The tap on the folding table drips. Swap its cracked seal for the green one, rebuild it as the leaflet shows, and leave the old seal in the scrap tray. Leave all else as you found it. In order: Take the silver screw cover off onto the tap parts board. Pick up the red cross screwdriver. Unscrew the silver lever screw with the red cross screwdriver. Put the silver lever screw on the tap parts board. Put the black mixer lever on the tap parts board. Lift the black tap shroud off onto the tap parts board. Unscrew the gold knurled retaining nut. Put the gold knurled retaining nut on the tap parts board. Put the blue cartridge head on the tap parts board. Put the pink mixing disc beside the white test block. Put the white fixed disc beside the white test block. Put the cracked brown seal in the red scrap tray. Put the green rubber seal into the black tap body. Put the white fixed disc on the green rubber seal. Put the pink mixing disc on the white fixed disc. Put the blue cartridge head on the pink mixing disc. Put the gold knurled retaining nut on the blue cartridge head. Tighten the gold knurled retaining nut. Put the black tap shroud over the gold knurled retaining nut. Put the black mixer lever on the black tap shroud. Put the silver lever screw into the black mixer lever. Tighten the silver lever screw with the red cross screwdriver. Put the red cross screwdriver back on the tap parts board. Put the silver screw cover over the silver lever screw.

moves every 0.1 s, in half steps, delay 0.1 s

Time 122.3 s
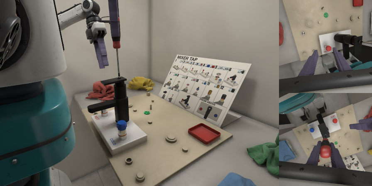C521 R480504383502600500491500600029e494436309 L457539416518594471550466421050e375497448

R500510500500440500500
R500508500500440500500
R501508501499442501500
R501508501499442501500
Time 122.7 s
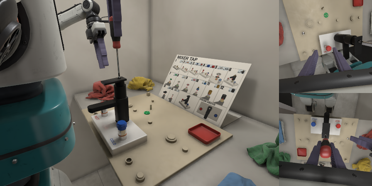C521 R479504383502600501448500586029e498439310 L457539416518594471550466421050e375497448

R501508499500440500500
R500508500500440500500
R501510499500440500500
R501510499500440500500
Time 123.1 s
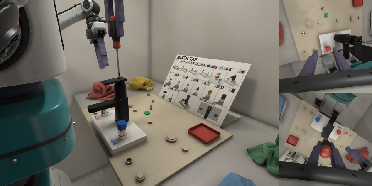C521 R479504383501600501416500555029e503443311 L457539416518594471550466421050e375497448

R500508497500442500500
R500508503497442500500
R500508503497440500500
R501508499500440500500
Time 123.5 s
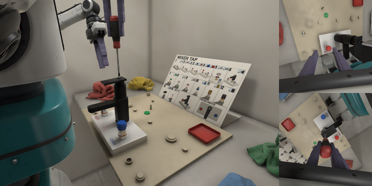C521 R479504383501600501401500513029e506446312 L457539416518594471550466421050e375497448

R501510499500442500500
R503508500499442501500
R500508503497440500500
R500508500499440499500
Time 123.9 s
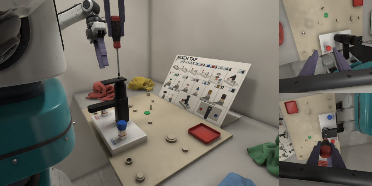C521 R479504383500600502405500469029e509450314 L457539416518594471550466421050e375497448

R501508499500440500500
R501508499500442500500
R501510499500442500500
R499510499499440499500
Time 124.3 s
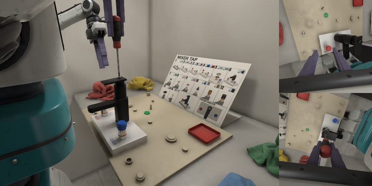C521 R479504382499600502427501431029e511453315 L457539416518594471550466421050e375497448

R501508501497440500500
R501508501497440500500
R503508500499442501500
R501510499500442500500
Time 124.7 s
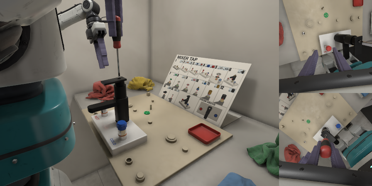C521 R479504382499600501465500406029e512457318 L457539416518594471550466421050e375497448

R501508499500440500500
R500508500499440499500
R500508500499442499500
R500510500499442499500
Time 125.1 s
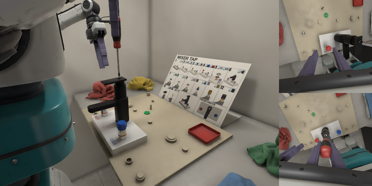C521 R479504382499600500508500400029e514460319 L457539416518594471550466421050e375497448

R501508499500440500500
R504508502499440501500
R501508501497440500500
R500508500499442499500
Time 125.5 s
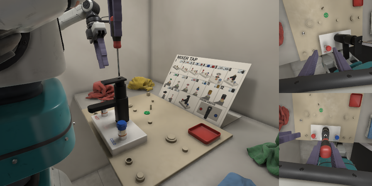C521 R480504382498600500551500414029e514463321 L457539416518594471550466421050e375497448

R501510499500442500500
R501508499500440500500
R500508500499440499500
R500508500499440499500
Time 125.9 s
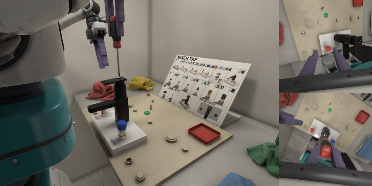C521 R480504382499600500583500444029e515465322 L457539416518594471550466421050e375497448

R500510500499442499500
R504508502499442501500
R504504502499456501500
R499498501499484499500
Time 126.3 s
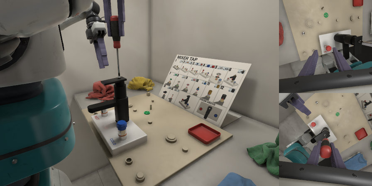C521 R480504382499600499599501484029e515467324 L457539416518594471550466421050e375497448

R497498500500502497500
R500498500500508500500
R500498500500508500500
R500496500
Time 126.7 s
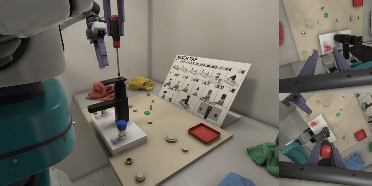C521 R480503382500600499599500483029e514467324 L457539416518594471550466421050e375497448

R500496500500500500500
R500496500
R501496499
hold
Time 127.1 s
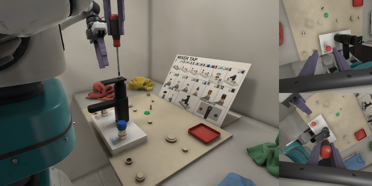C521 R480503382500600499599500483029e514467324 L457539416518594471550466421050e375497448

hold
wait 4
Re500492494
R500500500500520500500e498472483
R500498500500554500500e489446469
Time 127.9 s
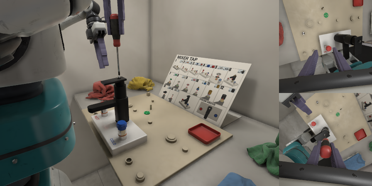C521 R480502382500600499599500483029e514466323 L457539416518594471550466421050e375497448

R500498500500578500500e481430460
R503498500501586501500e481442466
R503498500501586501500e486464477
R500498500500586500500e489476486
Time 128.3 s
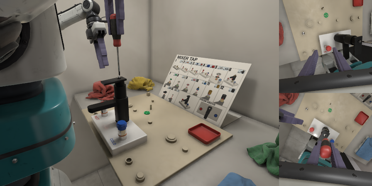C521 R480502382499600499577500436029e510453317 L457539416518594471550466421050e375497448

R500498500500586500500e487480490
R499500499500586500500e488480487
R500500500500586500500e486480488
R500500500500584500500e486478488
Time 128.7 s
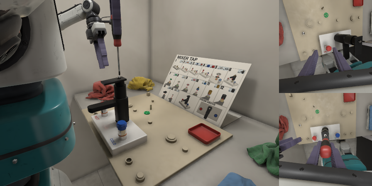C521 R480502382499600499521500402029e508449314 L457539416518594471550466421050e375497448

R500500500500584500500e483478488
R500498500500586500500
R500498500500586500500
R499498499501586499500
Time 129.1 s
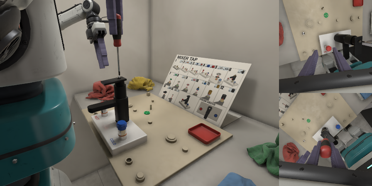C521 R479502382498600500456499410029e504444311 L457539416518594471550466421050e375497448

R497500500501586499500
R499498501500586500500
R500500500500586500500
R503500500500586500500
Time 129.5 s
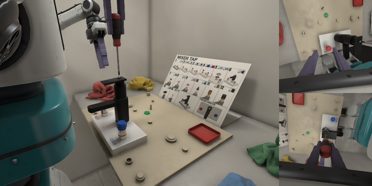C521 R479502382499600501410500456029e500440309 L457539416518594471550466421050e375497448

R501500501500586500500
R501500501500586500500
R500500500500586500500
R500498500500586500500e462482495
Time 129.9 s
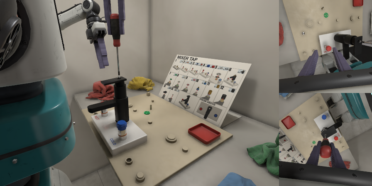C521 R479502383500600501402500521029e494436308 L457539416518594471550466421050e375497448

R499498501499586499500e470488498
R499498499501586499500e486494500
R501500499500584500500e496498498
R500500500500586500500e499500501
